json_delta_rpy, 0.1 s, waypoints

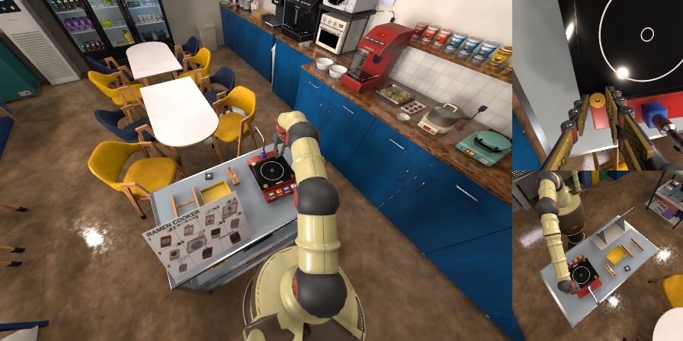R 775 -247 105, 0 0 -100, 5 100 0, 27. Base. Head -19 53. Camera 53 164 1013, 57 -20 -80, -33 -95 0

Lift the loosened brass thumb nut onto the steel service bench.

{"arm": {"position": {"x": 0.1, "y": -0.6, "z": 0.2}, "rotation": {"roll": 0.0, "pitch": 0.0, "yaw": 0.4}, "grip": 0.12}, "base": {"forward": 0.4, "left": 0.9, "turn_left": 0.0}, "head": {"pan": 0.4, "tilt": 0.1}}
